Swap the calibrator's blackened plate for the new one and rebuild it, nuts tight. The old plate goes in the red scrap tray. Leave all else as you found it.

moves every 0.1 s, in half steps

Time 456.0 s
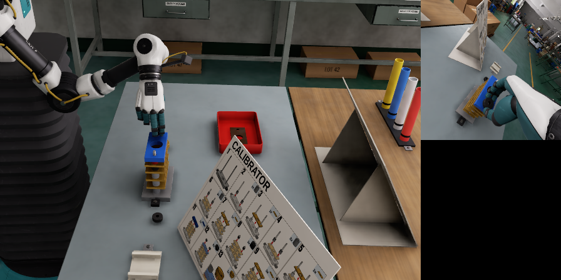C535 R469679515500600500511500401019t515529624i524564625m506563625r490543556l478542550e397669547

Rt504524492i498491497m499488495
Rt503526490i498489496m500487494
R498498501500496500500t501514496i499495498m500493497
R498498501500488500500t500501500i500500501m501500500
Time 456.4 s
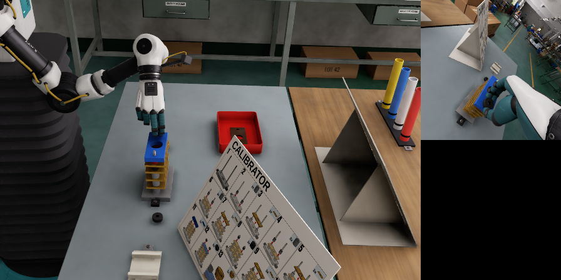C535 R469679515500600500513500401020t515529624i524564625m506563625r490543556l478542550e396670547

R498496501500474500500t500498500i500502500m500502500
R498498501500458500500t500496500i500504500m500504500
R498498501500446500500t500490500i500511500m500511500r500499502l500499501
R498498501500436500500t499490500m500512500r501496504l501498505
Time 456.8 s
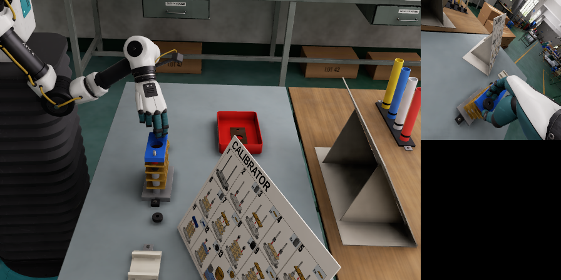C535 R469679515500600500541501409035t515522624i524572625m506571625r490542557l478541551e392672545

R499496503499430498500t500493500i500506500m500507500r500499505l500498504
R496494502499426498500t500498500r500499503l501498506
R496496502499426498500t500501500r500501505
R496496502500426500500l501500504
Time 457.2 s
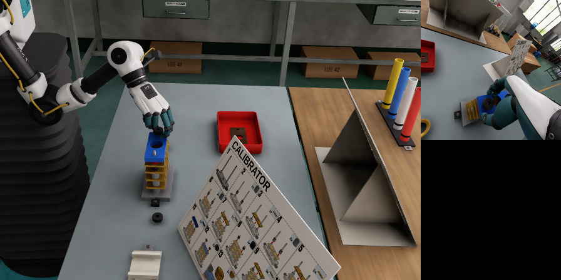C535 R469679515500600500580500439042t515518624i524575625m506576625r490541563l479539558e385676538

R499498503500428500500l500500502
R499496503500428500500r500500502
R499496503502426499500l500500501
R499496503502426499500r500499501
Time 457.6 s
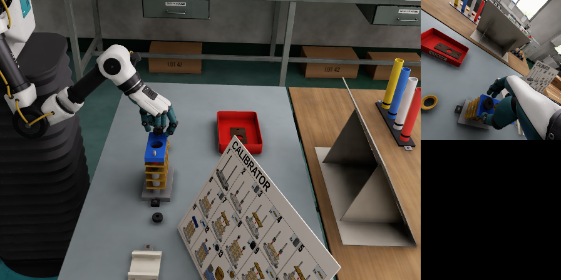C535 R469679515500600500598500478042t515518624i524575625m506576625r490541565l479539559e380676522

R498496501502426499500r500499501
R498498501502428499500
R498496501501426502500
R499498503501426502500
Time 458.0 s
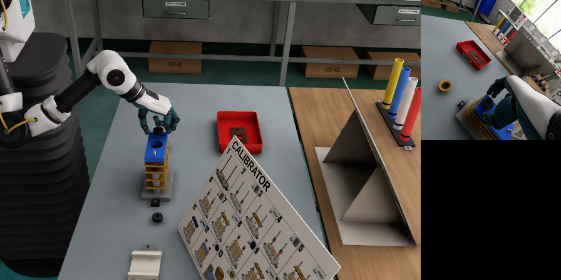C535 R469679515500600499594500534042t515518624i524575625m506576625r490540566l479539560e378670499

R501496502503428501500
R501498502502428499500
R500496500502428499500
R500498500502428499500
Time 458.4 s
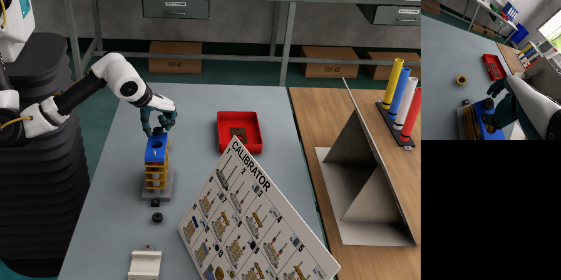C535 R469679515500600500571500571042t515518624i524575625m506576625r490540566l479539560e381661486

R500498500501428502500
R501498502501428502500
R501496502500430500500
R499496503500438500500
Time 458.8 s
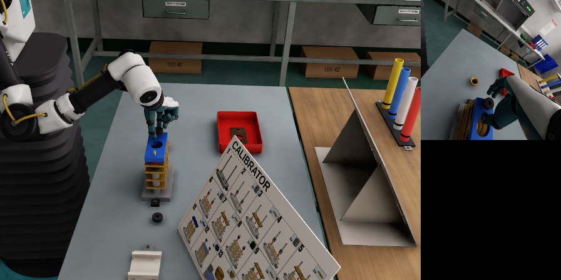C535 R469679515500600500525500597042t515518624i524575625m506576625r490540566l479539560e390658488

R498496501500450500500
R498496501500464500500
R498496501500480500500
R497496504500492500500
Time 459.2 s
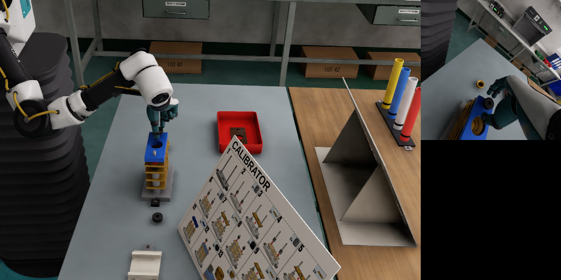C535 R469679515500600500503500600042t515518624i524575625m506576625r490540566l479539560e397657493

hold
R498496501
hold
Rt500505500i500495500m500495500
hold
Rt500505500m500495500
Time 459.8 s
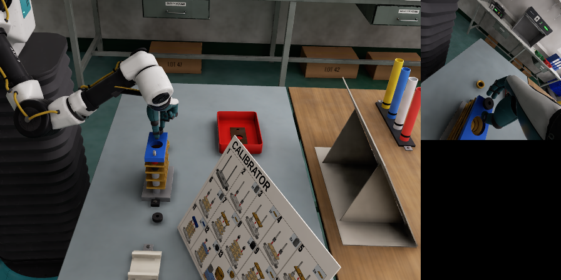C535 R469679515500600500503500600035t515522624i524571625m506572625r490540566l479539560e397657493

Rt500504500i500496500m500495500
Rt500504500i500496500m500495500
Rt500504500i500496500m500495500
Rt500504500i500495500m500495500
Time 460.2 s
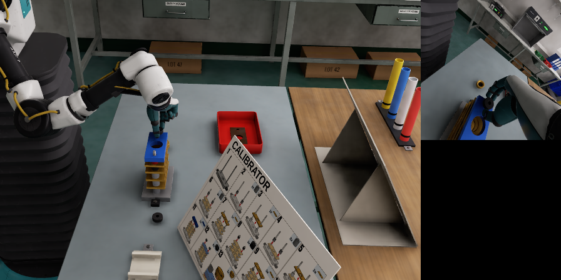C535 R469679515500600500503500600025t515526624i524567625m506566625r490540566l479539560e397657493

Rt500504500m500495500
Rt500501500i499500500m500499500
Rt501511497i499496499m500495498r500500499l500500499
Rt502522493i498491497m499490495r500500497l500500497
R498498501500504500500t502524491i499488496m499489494l501500497
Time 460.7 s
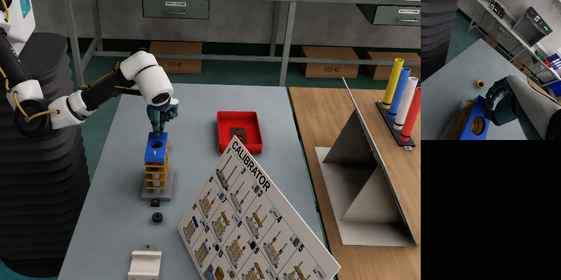C535 R469679515500600500503500600022t515528624i523566625m506565626r490540566l479539559e397657493

R497496504500510500500t502518494i499491497m500491496r500500497
R497496504500520500500r500500497l501501497
R497496504500528500500t502518494
R497496504500536500500t502519494r500500497
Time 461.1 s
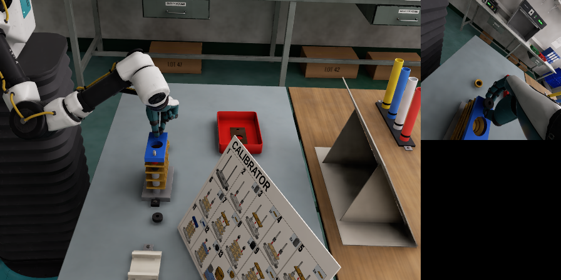C535 R469679515500600500512500599020t515529624i524565625m506564625r490540562l479540555e394657491

R499496503500540500500t502520493i498491497m499490496r500500497l500500498
R499496503500542500500t502522493i498490497l500500498
R497496504500542500500t503523492i498489497m499489496r500501497l500500498
R499496503499542498500l500501498
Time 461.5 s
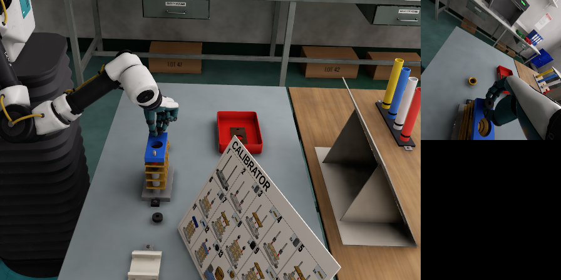C535 R469679515499600501541500591020t515529624i523564625m506564625r490540558l479540553e388658487

R499496503499542498500t503524491m500489495
R499496503500542500500t503526491i498488496m500488495r499501499
R499496503500542500500t502526490l500501499
R499496503500542500500r499502499
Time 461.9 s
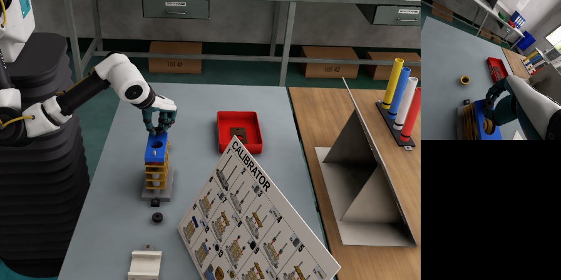C535 R469679515500600501562500578019t515530624i523564625m506564625r490541557l479541551e382660485

R499496503499542498500
R499496503500542500500
R499496503500542500500
R499496503498542501500
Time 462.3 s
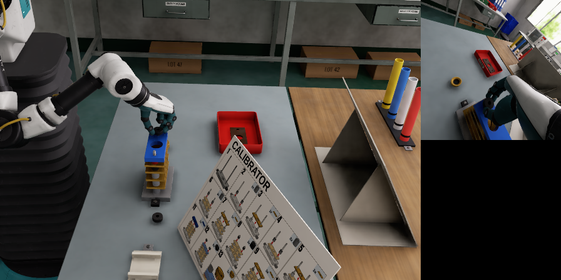C535 R469679515500600501584500555019t515530624i523565625m506564625r490543556l478542551e378664488

R499496503498542501500
R499496503498540501500
R501496502500540500500
R501496502499542498500
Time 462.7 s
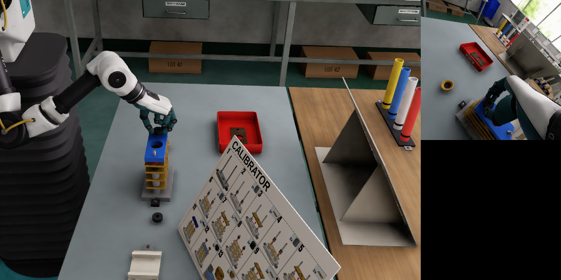C535 R469679515500600501596500530019t515530624i523565625m506564625r490543556l478542551e377669497

R501496502497542499500
R501496502498542501500
R501496502498542501500
R501496502498542501500
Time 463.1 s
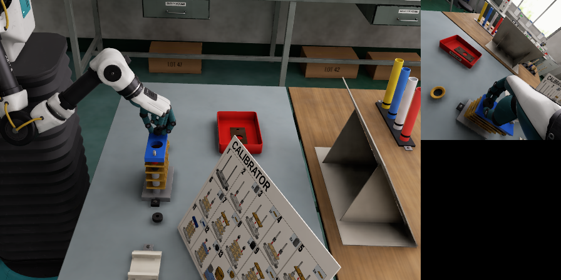C535 R469679515500600501600500501019t515530624i523564625m506564625r490543556l478542551e378674510

R501496502498542501500
R501496502500542500500
R499496503500542500500
R499496503498542501500
